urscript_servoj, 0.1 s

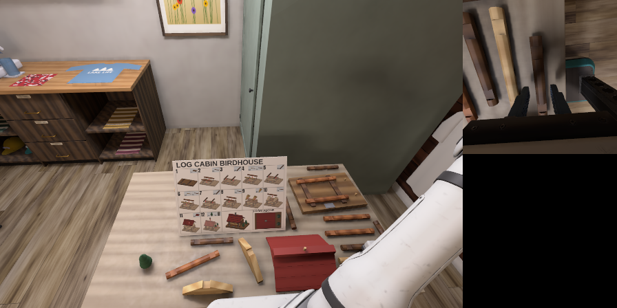R joints 60 37 135 1 8 30, 239 -314 38, 0 0 -100, -100 2 0, 36. Torso joints 615. Base. Head -4 42. Camera 7 145 793, 75 -5 -66, -6 -100 0
servoj([1.0536, 0.6457, 2.3502, 0.0168, 0.1460, 0.5246])
rq_move(172)
set_torso([0.615])
set_base([0.000, 0.000, 0.0000])
set_head([-0.0627, 0.7254])

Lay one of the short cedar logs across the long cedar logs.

servoj([1.0537, 0.6864, 2.3425, 0.0217, 0.1131, 0.5236])
set_base([0.000, 0.000, 0.0001])
